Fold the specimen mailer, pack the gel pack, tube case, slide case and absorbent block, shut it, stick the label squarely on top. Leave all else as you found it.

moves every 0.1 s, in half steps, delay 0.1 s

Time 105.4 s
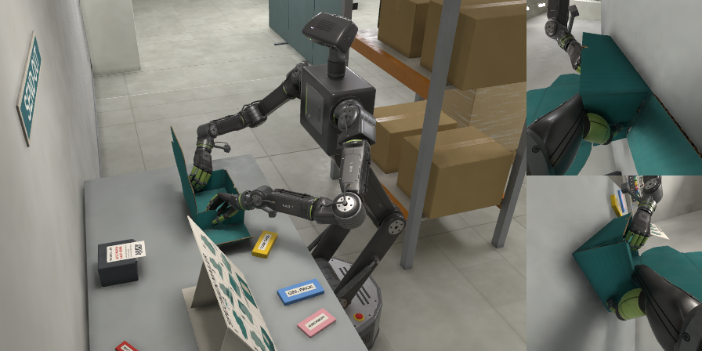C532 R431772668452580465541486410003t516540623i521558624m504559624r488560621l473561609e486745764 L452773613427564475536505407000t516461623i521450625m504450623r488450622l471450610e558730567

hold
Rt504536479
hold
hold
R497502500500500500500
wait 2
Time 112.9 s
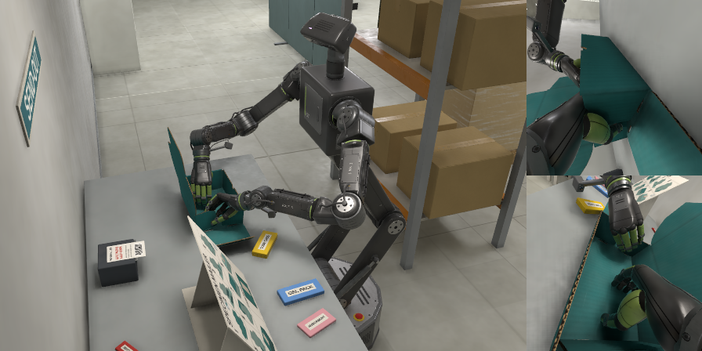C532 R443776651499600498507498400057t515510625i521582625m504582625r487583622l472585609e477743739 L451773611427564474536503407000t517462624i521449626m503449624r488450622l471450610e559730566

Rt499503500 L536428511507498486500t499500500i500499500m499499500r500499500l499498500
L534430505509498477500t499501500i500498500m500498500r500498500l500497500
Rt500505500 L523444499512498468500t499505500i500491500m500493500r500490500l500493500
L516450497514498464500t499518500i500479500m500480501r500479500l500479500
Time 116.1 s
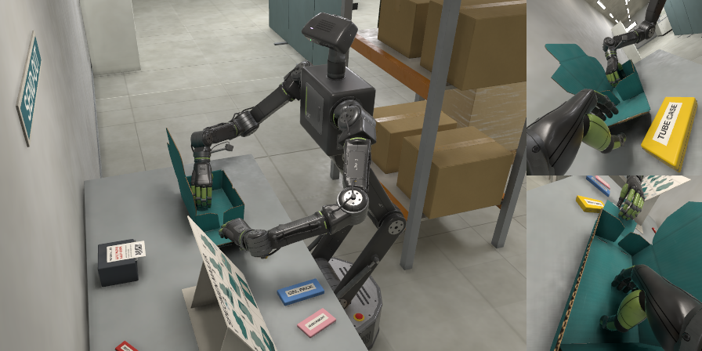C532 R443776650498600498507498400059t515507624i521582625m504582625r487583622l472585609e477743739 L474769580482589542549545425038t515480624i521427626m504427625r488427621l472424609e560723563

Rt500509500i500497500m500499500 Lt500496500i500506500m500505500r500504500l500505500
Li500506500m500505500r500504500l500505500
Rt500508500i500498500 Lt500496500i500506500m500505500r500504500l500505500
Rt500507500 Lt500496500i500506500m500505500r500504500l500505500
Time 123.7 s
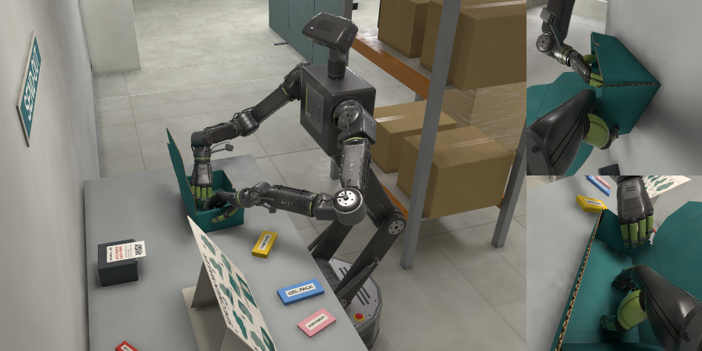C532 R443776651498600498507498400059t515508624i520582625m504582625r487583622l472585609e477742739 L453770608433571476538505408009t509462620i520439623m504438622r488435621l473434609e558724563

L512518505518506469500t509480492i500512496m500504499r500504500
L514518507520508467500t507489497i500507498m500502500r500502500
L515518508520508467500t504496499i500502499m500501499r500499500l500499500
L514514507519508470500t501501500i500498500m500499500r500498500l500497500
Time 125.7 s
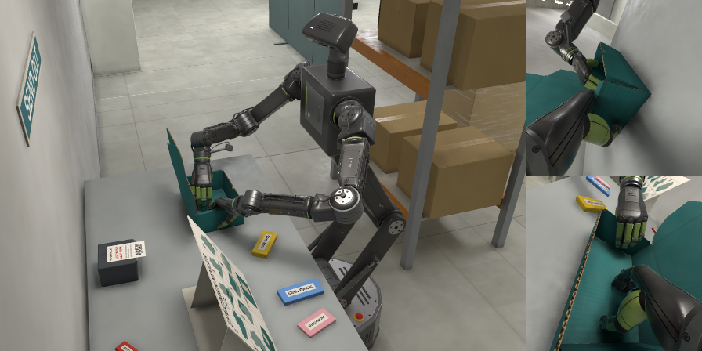C532 R443776650498600497507498400059t515507624i521582625m504582625r487583622l472585609e477743739 L456775609447585496533516407004t516460622i522442624m505440624r488439621l473437609e556722563

L498522507487502522500t504467481i498518492r500505498l499502500
L498524507485502523500t504468483
Rt500506500i500499500 L499526508483502520500t503471485i498515493m500506497r500504499
Rt500508500m500499500 L499528508480502514500t500478491i498511496m500504498r500502499
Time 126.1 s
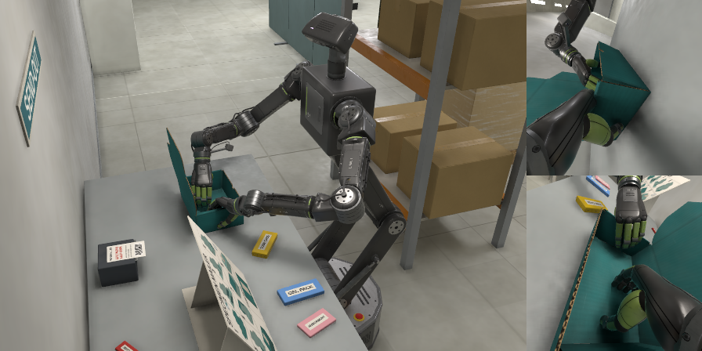C532 R443776651498600497507498400059t515508624i520581626m504582625r487583622l472585609e477743739 L456774609443582493532515406004t519461622i523443624m504441624r488440621l473437609e556722563

L499528508478502511500t499492498i499504499m500502500r500501500l500501500
L499530508478500511500t499500500i500501500m500501500r501500500l501500500
Rt500507500 L498530507482498510500m501500500r500499500
Rt501505500i501499500 L498528501489500509500m500499500r500501500l500499500
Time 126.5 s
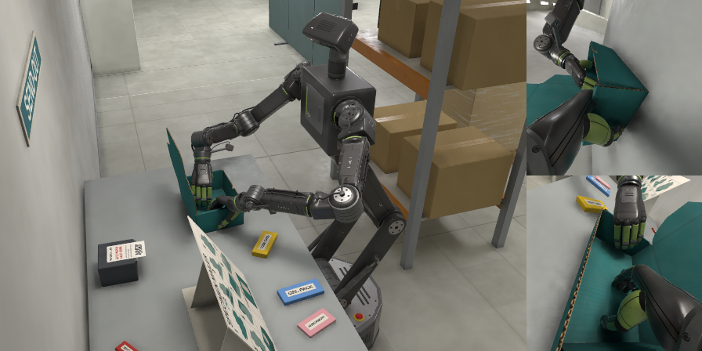C532 R443776651498600497507498400058t514509624i520583625m504582625r487583622l472585609e477743739 L456775610443581486532506405007t518465624i523444624m504442624r488440621l473438609e555721563

Rm500501500 Lm500501500r500501500
Rt501503500 Lt500494498
Ri501499500 Lt497500500i498498500m500498501r500504501l499506500
Lt498495499i498500500m500498501
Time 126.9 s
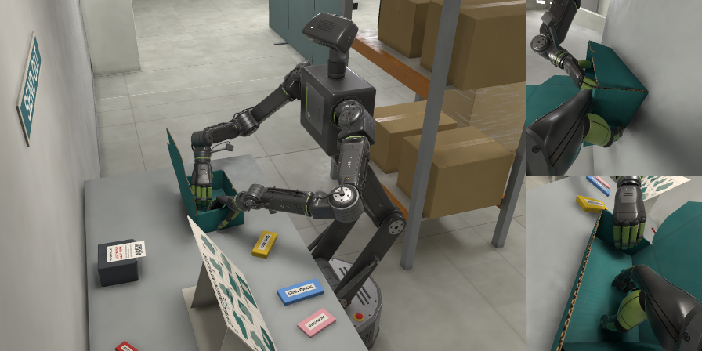C532 R443776651498600497507498400059t515509624i520583625m504582625r487583622l472585609e477743739 L456775610442580485532505405008t518466623i523443624m504443624r488441621l473437609e555721563

Rt500503500 L500524500t498493499i499502500
Rt500503501 L500516500t499495499i499500500m500499500r500499500l500499500
L500504500t498502500i500494501m500495500r500492500l500492500
Rt500503501 L500492500t498514501i500483501m500486501r500488499l500486500
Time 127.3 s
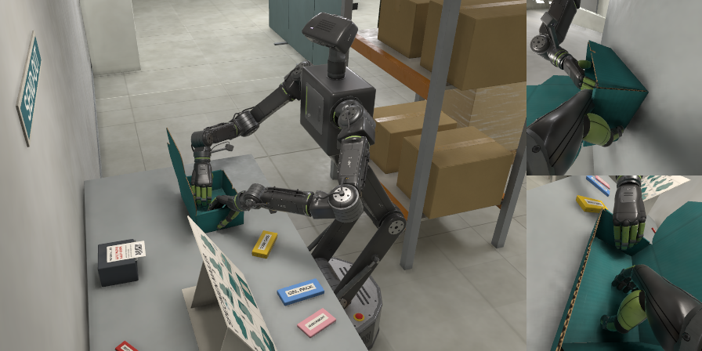C532 R443776651498600497507498400059t515508624i521582625m504582625r487583622l472585609e477743739 L456775610443580484532504405009t517466624i521443625m504440625r488443622l472442609e555721563

L500478500t498515501m500487501r500484500l498484500
Rt500505500i500499500 L510446502t499512500i500489500r500490500l500490500
Rt500506500 L519418507t500502500i500498500m500499500l500496500
L525408510t500503500i500497500m500497500r500496500l501496500
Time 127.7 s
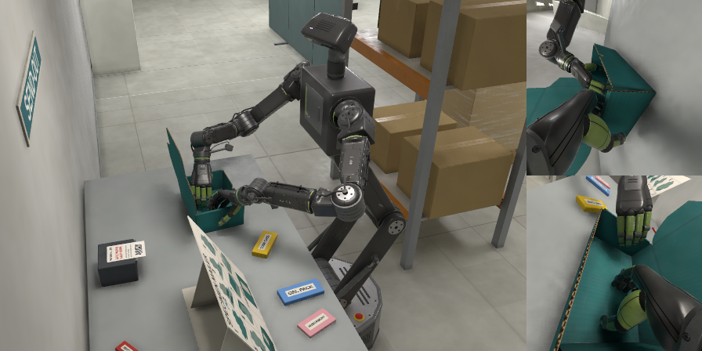C532 R443776651498600498507498400059t515508624i521582625m504582625r487583622l472585609e477743739 L457766610440579483531504405038t515480625i521427626m504427626r488428622l472425610e557719561

R504522507 L526408509t500503500i500497500m500496500r500495500l500495500
R501484507t500505501 L526410506502496499500t500504500i500495500m500495500r500495500l500495500
R500440506499498498500 L528416505505490496500t500504500r500496500l500497500e516460488
R498400501497496500500t500499500i500501500 L527442501510480494500i500497500m500498500l500498500
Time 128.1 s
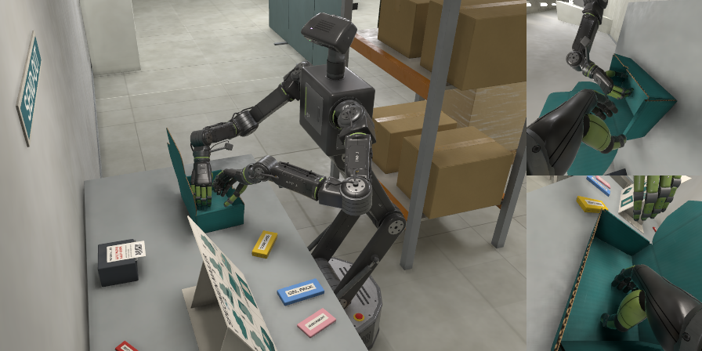C532 R443773651499600499507499400055t515512624i521582625m504583625r487583622l472585609e477742739 L463747611441579483533504406045t514483625i521423626m504423626r488422622l472420610e561711558

R502392506t500498500 L524468498516474494500t501503500i500498500m500498500r500498500l500497500
R505524503500502500500 L498504507497508503500
R503570500500502500500 Li500499500
L491506505494508502500
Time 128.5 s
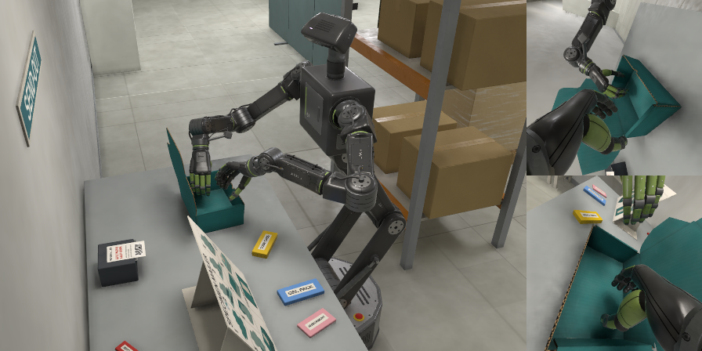C532 R444768651500600499508499400057t515510624i521583625m504583625r488583622l472585609e474738739 L465743611442580483536506407050t515486625i521421626m504421626r488420622l472417610e564707557

hold
R505502503
R505488503 L505496503502496499500t500499500i500501500l500501500
R503448503499498498500 L513486502508486493500
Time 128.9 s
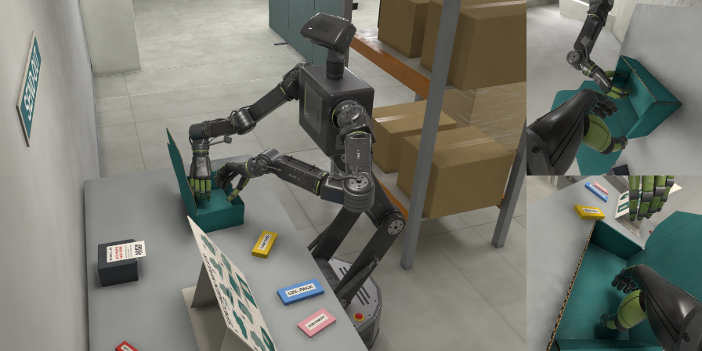C532 R443768651499600498508498400057t515510624i521583625m504583625r488583622l472585609e475740739 L465743611442579482536506407051t515486625i521420626m504420626r488420622l472417610e563708557

R502412509499496498500 L517480498513478491500t500500499i500499500
R508400522 L517484496516474491500t500501500i500499500
R515406539 L516492494516472491500t500502500i500498500m500499500r500498500l500498500
R522422560500502500500 L516494494516470491500i500499500
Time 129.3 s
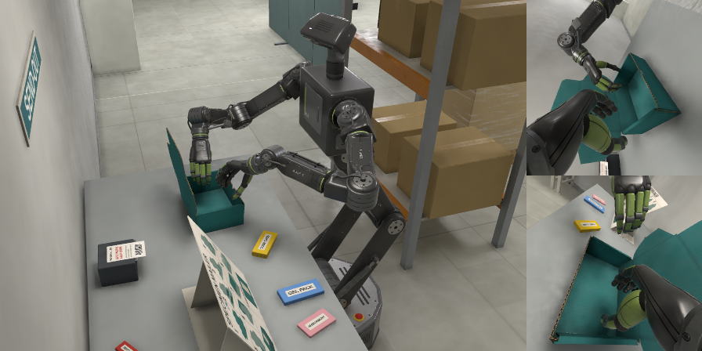C532 R444750654500600497510497401057t515510624i521583625m504583625r488583622l472585609e471734739 L468740610450585481552512415051t515486624i521420626m504420626r488420622l472418610e565706557

R523440575498510501500m500501501r500501500l500501500 L516494494516470491500t500502500i500498500m500498500r500498500
R518462582497522503500 L516494494516470491500i500499500
R509478582494530505500i500501500m500501500 L515494493516470494500t500502500i500498500m500498500r500498500l500499500
R503490574494534508500 L516494491516470494500
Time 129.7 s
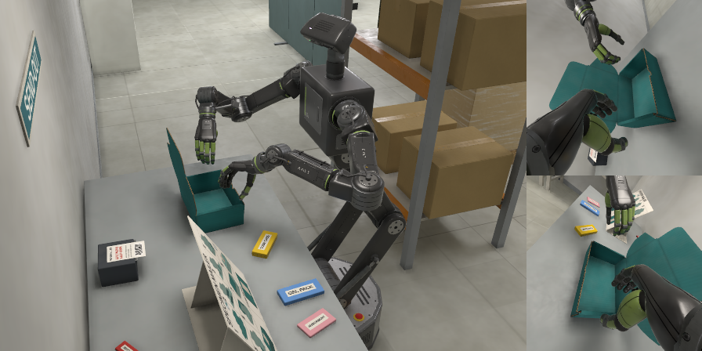C532 R448739670497600495499495400058t515510624i521583625m504584626r487584622l472586609e471732752 L472740608459590482570518431055t515488625i521418626m504419626r488418622l472416610e569706556

R500496568495536507500t500499500m500501500r500501500l500501500 L516494491516472491500t500502500i500498500m500498500r500498500l500498500
R499496567495536507500 L515494490516472491500
R498496568495536507500i500501501m500501500 L515496490516470491500t500502500i500498500m500498500r500498500l500498500
R499496569494536508500 L516496491516470491500
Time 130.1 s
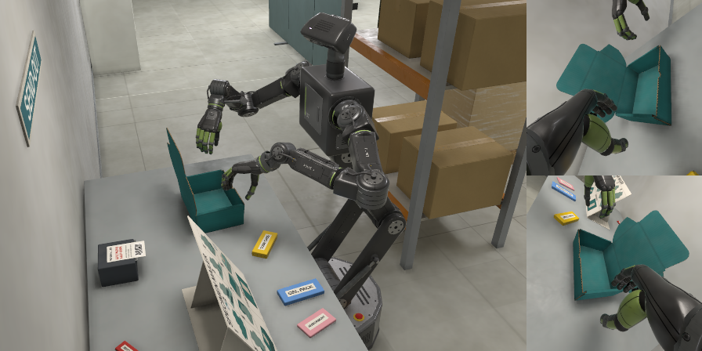C532 R448738685490599493473490404059t515510624i521584625m504584626r487585622l472587609e478735768 L475739606468594486585522451058t515490625i521417626m504417626r488416622l472414610e572705556

R500496568494534508500t500499500i500501500r500501500 L516494491515472493500t500502500i500498500m500498500r500498500l500499500
R499496567494534508500 L516494491515472493500
R499498567495536507500t500499500i500501500m500501500r500501500l500501500 L513494491515474493500
R501498565495536507500 L509496495507484496500
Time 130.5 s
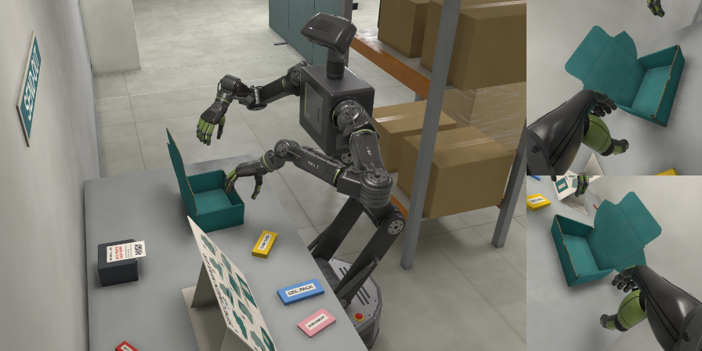C532 R447737699482598491449483416061t515509624i521585625m504585625r487585622l472587609e488734783 L479738604476597491594521473062t515492625i521415626m504415626r488414622l472412610e574704556

R501496557495530507500
R502496533498518504500 L501500502500500500500
R501498510
hold
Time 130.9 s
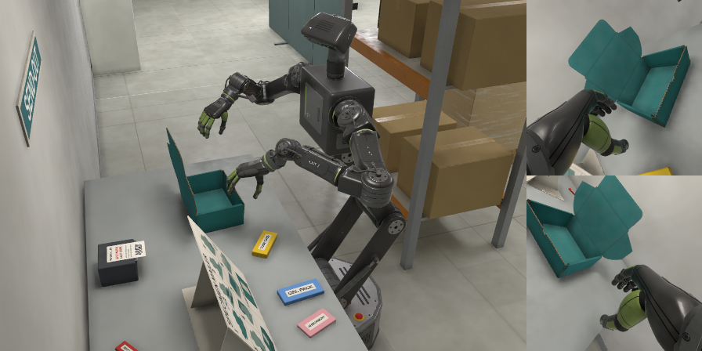C532 R447737709477597492435479427062t515509624i521586626m504585625r487586622l472588609e496733793 L479738603477597492595521478062t515492625i521414626m504415626r488414622l472412610e575703556

R500500500
hold
L504496502
R504498505 L505496503
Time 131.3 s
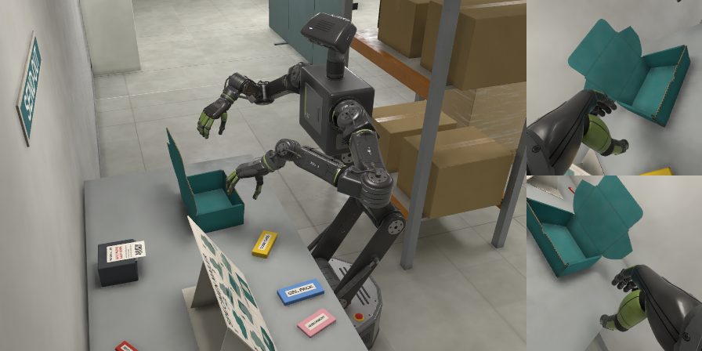C532 R446737708477597493435479427062t515509624i521586626m504585625r487586622l472588609e496733792 L479738603477597492595521478062t515492625i521414626m504415626r488414622l472412610e575704556

R504500505 L505496503
hold
hold
L505500493500502500500t500501500i500499500m500498500r500499500l500499500
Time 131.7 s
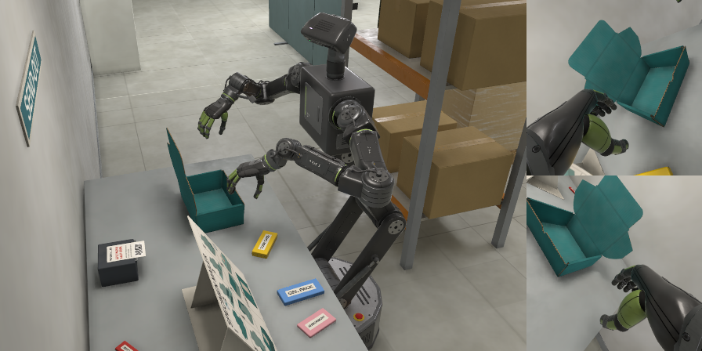C532 R447737709477597493435479427062t515509624i521586626m504585625r487586622l472588609e496732793 L480738604477597492595521478062t515492625i521414626m504415626r488414622l472412610e575703556

L523510465499514496500l500498500
L544518431499526493500t500503500i500498500m500497500r500498500l500498499
L552520413499532493500t500502500i500498500
L552520410499532493500t500503500i500497500m500498500r500497500l500497499
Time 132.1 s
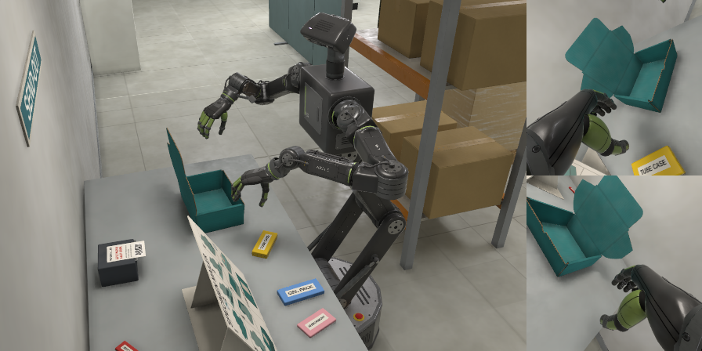C532 R447738709477597493435479427062t515509624i521586626m504585625r487586622l472588609e496732793 L486741594480598495592517465066t515494625i521413626m504412626r488412622l473412610e584697556

R501498502 L549520410499532493500
L548520411499532493500t500503500i500497500m500498500r500497500l499495498
L549520413499534493500
L550520414499534493500t500503500i500498500m500497500r500497500l500496499
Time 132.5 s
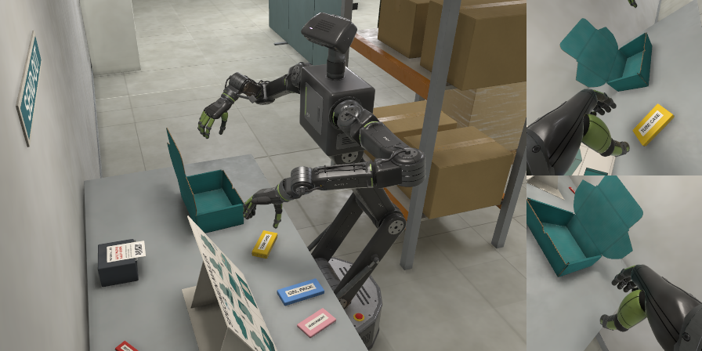C532 R447737709477597493435479427062t515509624i521586626m504585625r487586622l472588609e496732793 L497746574485599498582512445071t515496625i521410626m504410626r488409622l473410609e596688559

L552520416499534493500
L549520416498534491500t500503500i500498500m500497500r500498500l499495498
L549522416498534491500
L550522414498532491500t500502500i500497500m500498500r500498500l500498499
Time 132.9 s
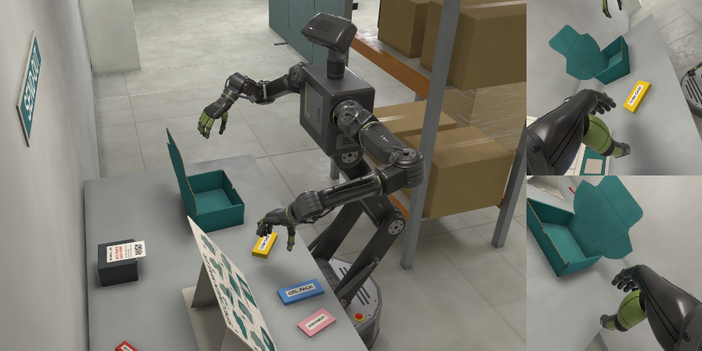C532 R447737709477597493435479427062t515509624i521586626m504585625r487586622l472588609e496732793 L508750555490599501566508426077t515499625i521408626m504407626r487407622l472406607e595689559

L550522414498532491500
L549520416497534490500t500502500i500497500m500498500r500497500l500498499
L546518421497532490500l500499500
L539516432498526491500
